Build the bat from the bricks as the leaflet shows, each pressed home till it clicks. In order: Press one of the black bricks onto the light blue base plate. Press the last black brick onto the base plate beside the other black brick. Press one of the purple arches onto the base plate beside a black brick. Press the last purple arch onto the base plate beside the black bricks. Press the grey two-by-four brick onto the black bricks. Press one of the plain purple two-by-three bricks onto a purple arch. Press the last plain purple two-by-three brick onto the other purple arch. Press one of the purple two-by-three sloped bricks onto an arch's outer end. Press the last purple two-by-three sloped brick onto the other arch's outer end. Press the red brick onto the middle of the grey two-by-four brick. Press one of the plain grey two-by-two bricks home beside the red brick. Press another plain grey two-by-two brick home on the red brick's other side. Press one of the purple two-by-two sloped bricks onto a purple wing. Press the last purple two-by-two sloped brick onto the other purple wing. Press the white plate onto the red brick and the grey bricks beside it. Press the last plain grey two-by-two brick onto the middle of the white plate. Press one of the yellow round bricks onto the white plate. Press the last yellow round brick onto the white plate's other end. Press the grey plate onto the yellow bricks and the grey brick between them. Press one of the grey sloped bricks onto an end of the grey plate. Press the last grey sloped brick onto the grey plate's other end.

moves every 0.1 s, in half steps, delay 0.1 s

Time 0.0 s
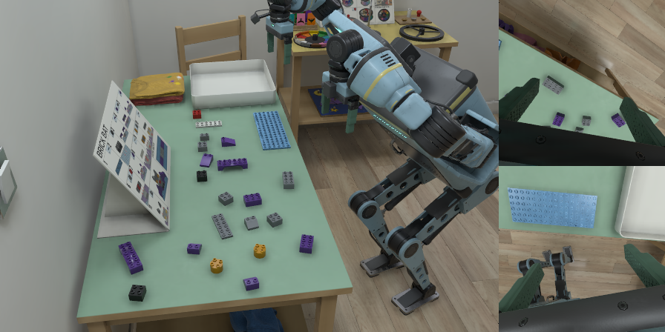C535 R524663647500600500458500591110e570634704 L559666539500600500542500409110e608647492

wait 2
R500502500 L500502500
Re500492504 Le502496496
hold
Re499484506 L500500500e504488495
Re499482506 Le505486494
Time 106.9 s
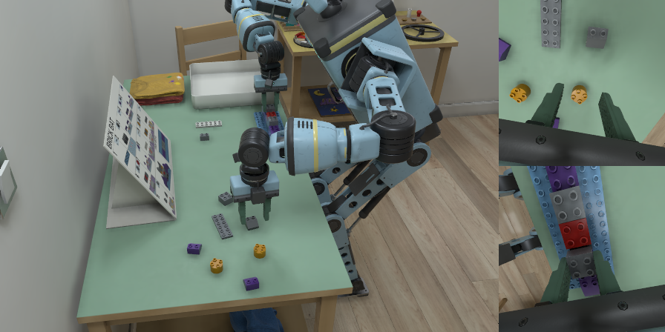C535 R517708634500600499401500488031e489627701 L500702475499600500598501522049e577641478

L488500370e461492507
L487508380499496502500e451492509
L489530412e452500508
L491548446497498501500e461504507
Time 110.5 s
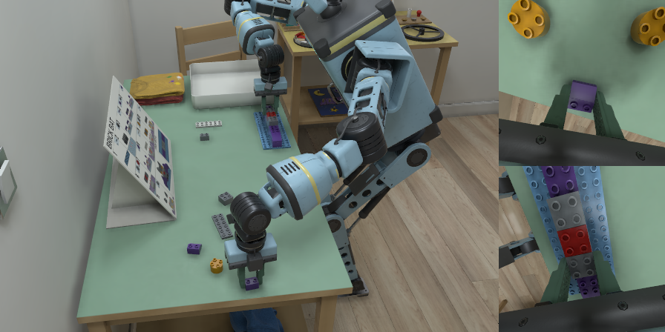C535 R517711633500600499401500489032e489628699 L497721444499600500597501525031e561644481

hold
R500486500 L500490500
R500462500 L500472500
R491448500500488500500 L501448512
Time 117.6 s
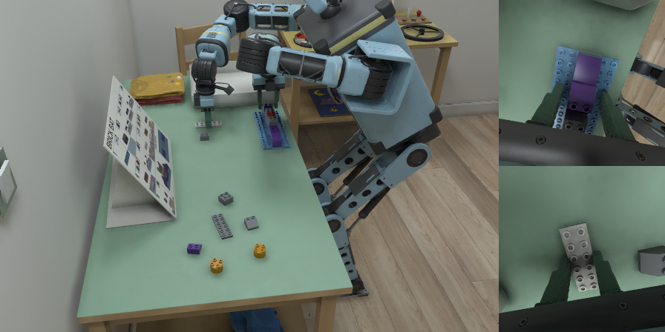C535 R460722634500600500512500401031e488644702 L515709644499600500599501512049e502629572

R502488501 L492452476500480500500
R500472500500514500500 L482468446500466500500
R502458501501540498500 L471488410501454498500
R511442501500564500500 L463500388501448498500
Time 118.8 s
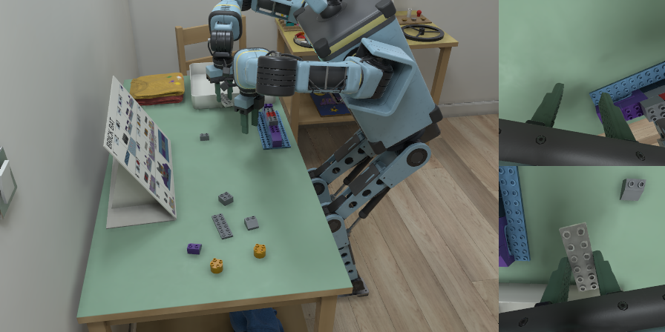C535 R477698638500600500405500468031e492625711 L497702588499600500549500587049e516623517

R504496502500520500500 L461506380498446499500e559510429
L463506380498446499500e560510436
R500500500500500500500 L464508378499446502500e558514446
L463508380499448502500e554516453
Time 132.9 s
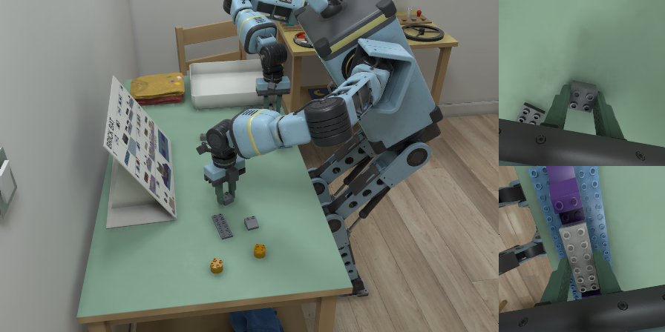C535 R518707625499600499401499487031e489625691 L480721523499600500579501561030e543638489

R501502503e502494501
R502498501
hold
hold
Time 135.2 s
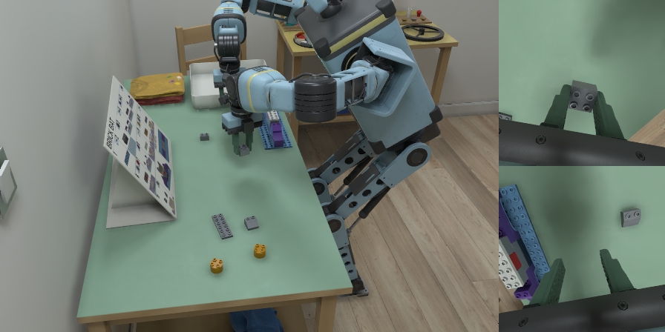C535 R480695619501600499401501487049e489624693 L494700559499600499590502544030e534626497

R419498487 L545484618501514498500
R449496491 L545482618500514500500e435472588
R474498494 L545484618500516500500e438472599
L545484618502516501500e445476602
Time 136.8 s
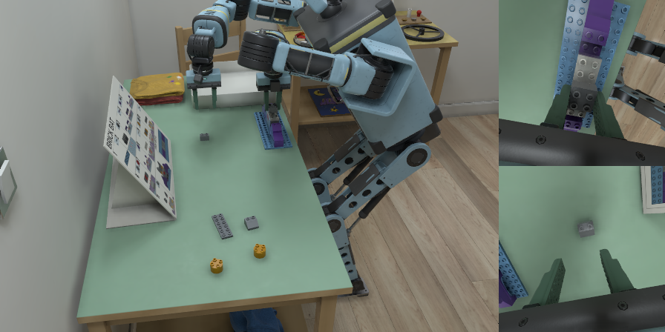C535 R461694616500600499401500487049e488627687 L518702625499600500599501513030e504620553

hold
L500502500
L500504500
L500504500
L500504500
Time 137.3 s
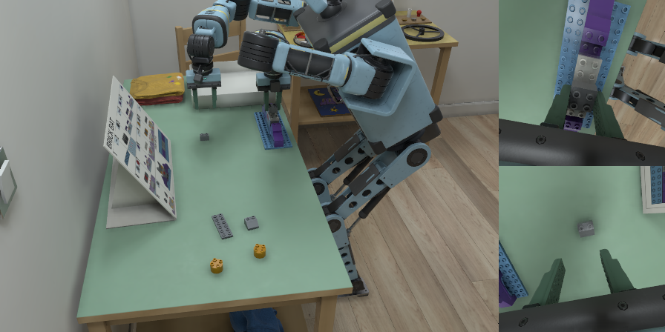C535 R461694616500600499401500487049e488627687 L518702625499600500599501513030e504620554

hold
L500504500
hold
L500502500
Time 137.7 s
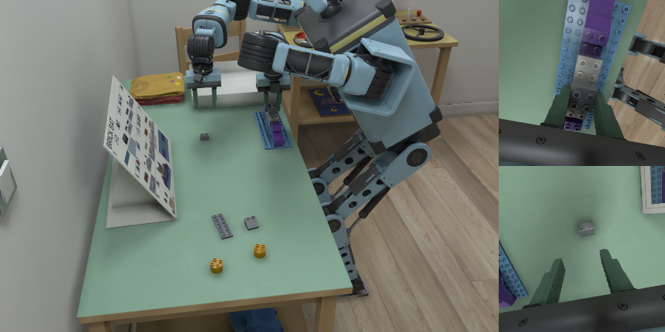C535 R461694616500600499401500487049e488627687 L518703625499600500599501513030e504621554

L500502500
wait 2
L500508500
L500512500
L499518502
L499520502
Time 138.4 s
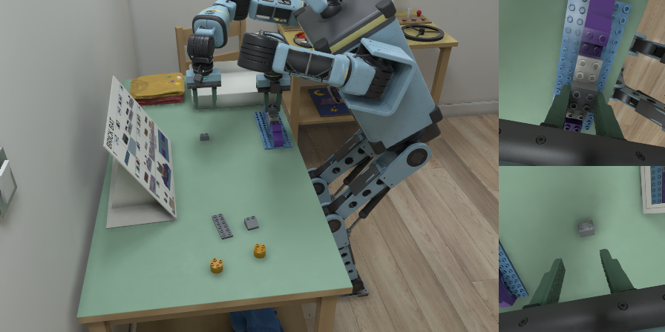C535 R461694616500600499401500487049e488627687 L518703625499600500599501513030e504621554

L500520500
hold
L500512500
L500504500
L500502500
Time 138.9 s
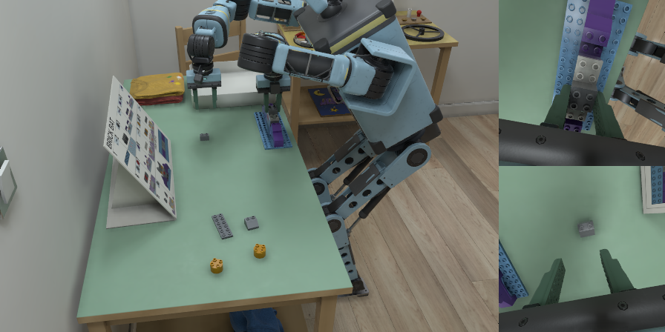C535 R461694616500600499401500487049e488627687 L518704625499600500599501513030e504622554

hold
hold
hold
L500502500500500500518
hold
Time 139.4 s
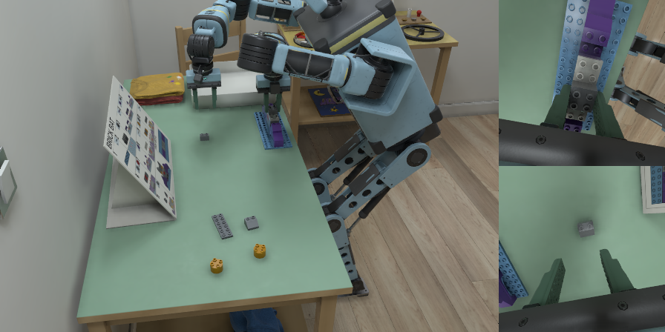C535 R461694616500600499401500487049e488627687 L518704625499600500599501513031e504622554

hold
hold
L500488500
L500464500
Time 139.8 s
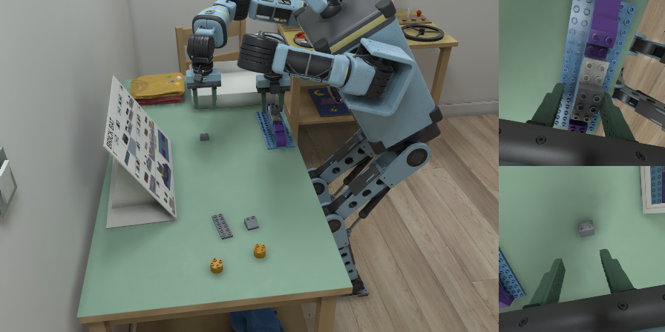C535 R461694616500600499401500487049e488627687 L518703625499600500599501513048e504621554

L500444500
L500434500500502500500
L498424490500504500500e518458477
L494414472500506500500e525454459
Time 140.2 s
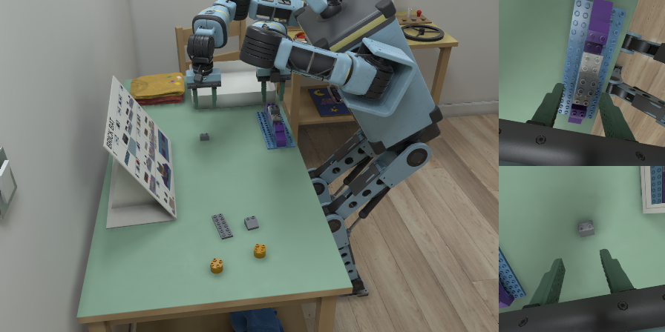C535 R461694616500600499401500487049e488627687 L518691625499600500599501512048e506616552

L489436441500506500500
L481486406498506499500
L476526386498508499500
L475540379500508500500e539536379
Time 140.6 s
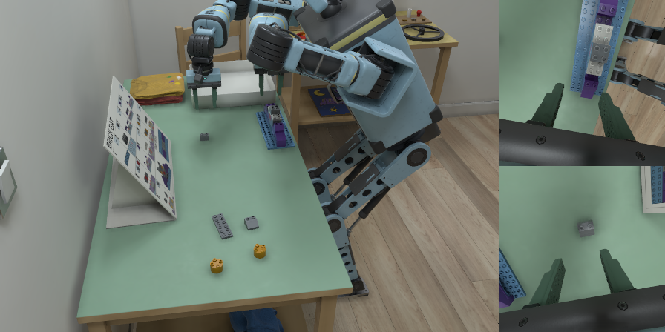C535 R461694616500600499401500487049e488627687 L515682609499600500600501507048e511611537

L475538379500506500500e553534383
L477534379498506499500e562538388
L480532377498508499500e573542391
L483528376500508500500e587536400
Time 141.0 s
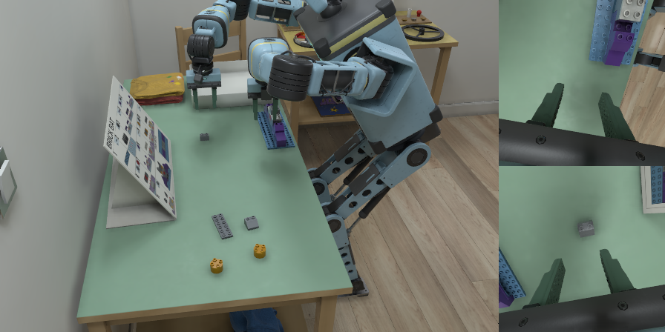C535 R461694616500600499401500487049e488627687 L510690583499600500600501502048e522620511

L486524375499506502500
L488518374497506501500
L488514374498506499500
L488512374498508499500
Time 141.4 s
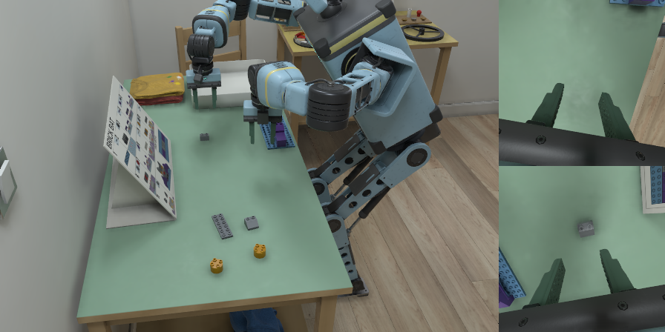C535 R461694616500600499401500487049e488627687 L507695552499600501600501496048e548631487

L493510374498508499500e596530458
L494504372499506502500e593524470
L492502371499506502500
L493502369498506499500
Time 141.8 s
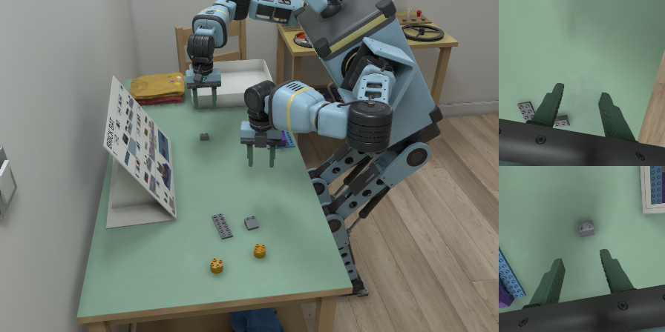C535 R461694616500600499401500487049e488627687 L506697528499600501600501491048e564636481

L492502371498508499500
L491500373497508501500
L490498370497506501500
L494498372500506500500
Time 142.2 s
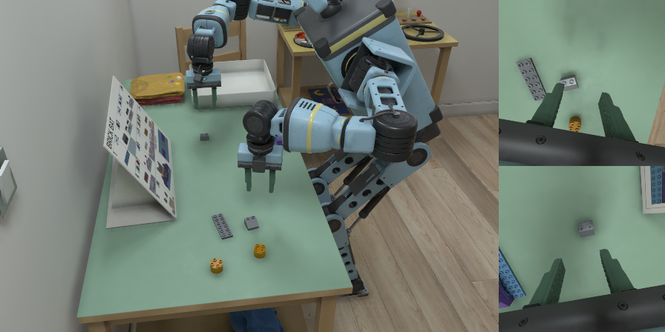C535 R461694616500600499401500487049e488627687 L504697500499600500599501486048e578641478

L495506375500508500500
L494518381497508501500
L494538408497506501500
L496562449497506501500
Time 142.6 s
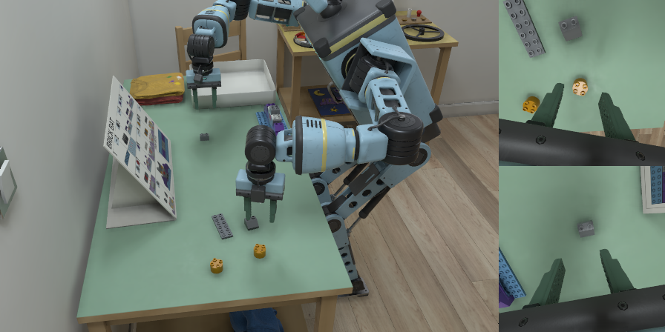C535 R461694616500600499401500487049e488627687 L504701472500600501598501481048e581643478

L496566480497506501500
L497548496500506500500
L497524501
L499510502
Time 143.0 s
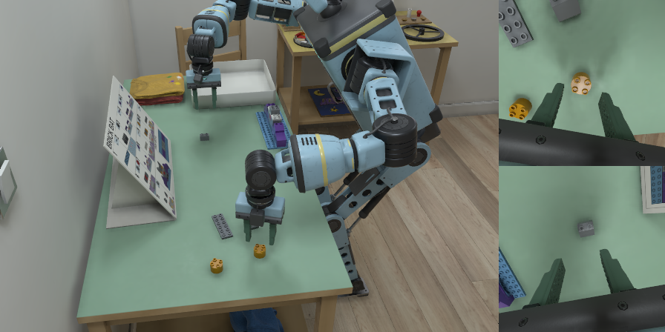C535 R461694616500600499401500487049e488627687 L504712469500600501597500477048e579644478

hold
hold
hold
L498518499
L498534499
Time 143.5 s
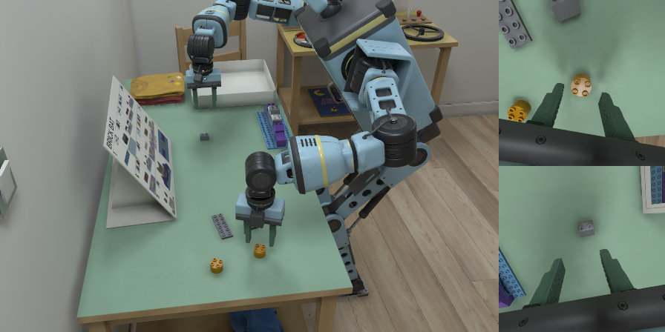C535 R461694616500600499401500487049e488627687 L503712469500600501597501477048e579644478

L500538500
L500532500
L500524500
L500514500
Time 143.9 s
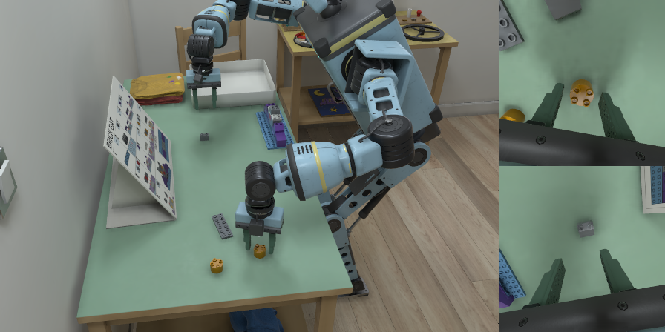C535 R461694616500600499401500487049e488627687 L503720469500600501597500477048e577645478

hold
L500502500
hold
hold
L500500500500498500460
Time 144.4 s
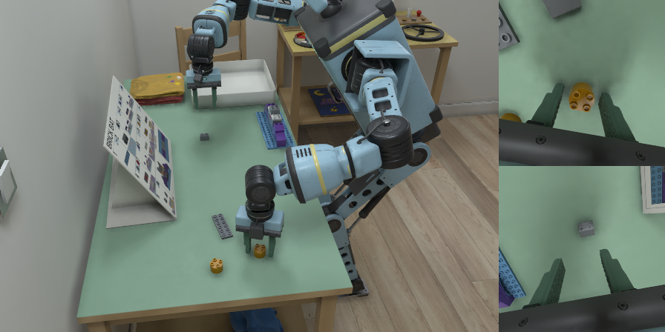C535 R461694616500600499401500487049e488627687 L503722469500600501597501477048e577645478

L500500500500498500460
L500500500500500500460
L500500500500500500468
L500496500
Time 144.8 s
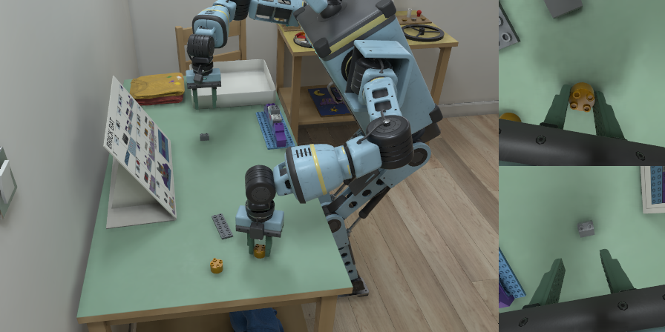C535 R461694616500600499401500487049e488627687 L503722469500600501597501477031e577645478

L500482500
L500462500
L499428502500498500500
L500402504500496500500
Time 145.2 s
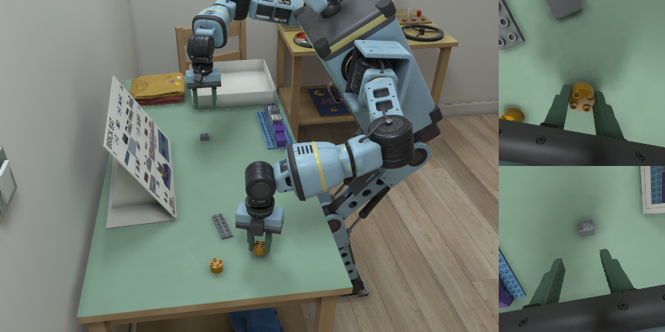C535 R461694616500600499401500487049e488627687 L503717469499600501597501478030e578645478

L500396527500494500500
L505412554500492500500
L506446588498492499500
L506480614501494498500
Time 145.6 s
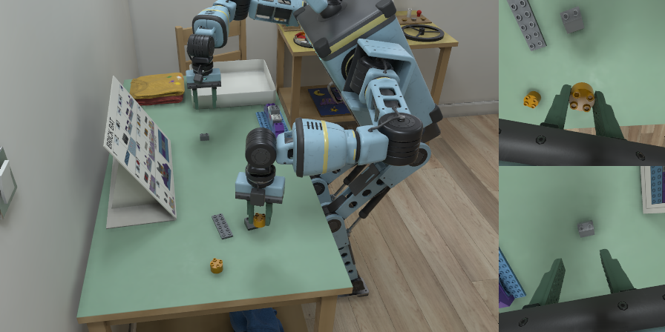C535 R461694616500600499401500487049e488627687 L504697475499600500598501482030e581643478

L506498628501494498500
L507502631503494499500
Re502500501 L506502628503494499500e468488502
L506502628503494499500e454484504
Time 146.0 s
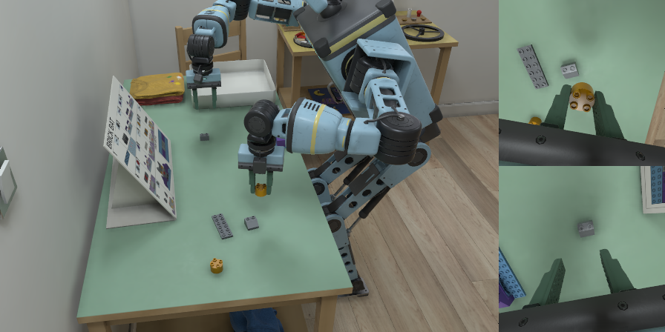C535 R461694616500600499401500487049e488627687 L505694504499600500599501487030e577641478

Re502500501 L506502628502494501500e443482508
L508504629500492500500e431480513
L506498628501492498500
L508496629503494499500
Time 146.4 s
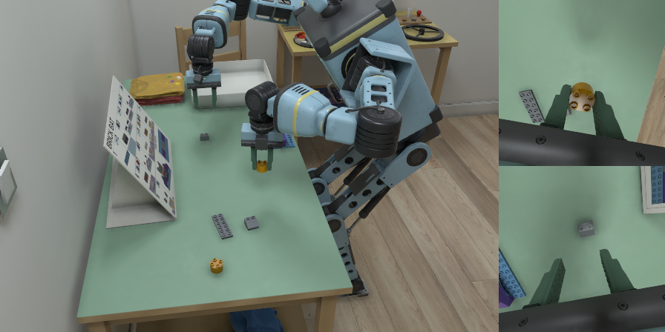C535 R461695616500600499401500487049e488627687 L506695528499600499600501492030e567638480

L511494628502494501500
L511490628502494501500e398470548
L512488626503494499500e396464563
L514484625503494499500
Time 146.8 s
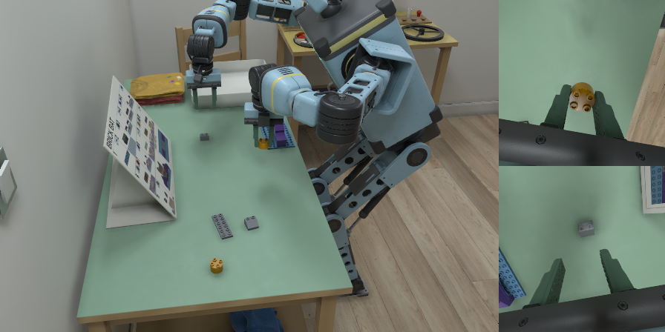C535 R461694616500600499401500487049e488627687 L508693556499600500600501497030e545633488

L517476624500494500500
L520468619500492500500
L521460617502492501500e425456599
L524454614503494499500e438452603
